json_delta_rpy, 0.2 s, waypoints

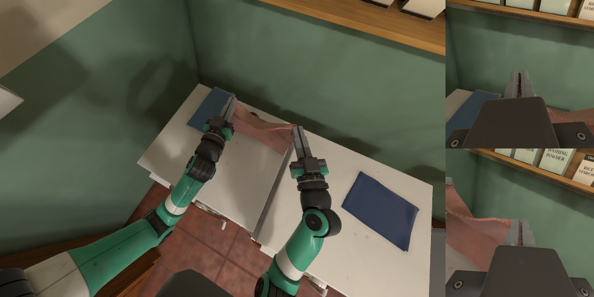R 541 -67 275, 86 50 -4, 50 -83 24, 4. L 544 155 271, 99 13 -7, 15 -96 24, 4. Base. Camera 249 27 669, 32 18 -93, 48 -88 0

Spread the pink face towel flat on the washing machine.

{"right": {"position": {"x": -17.9, "y": 7.8, "z": -30.5}, "rotation": {"roll": -1.6, "pitch": 2.0, "yaw": 2.5}, "grip": 0.07}, "left": {"position": {"x": -24.9, "y": 9.7, "z": -28.8}, "rotation": {"roll": -0.9, "pitch": 0.7, "yaw": 2.5}, "grip": 0.07}}
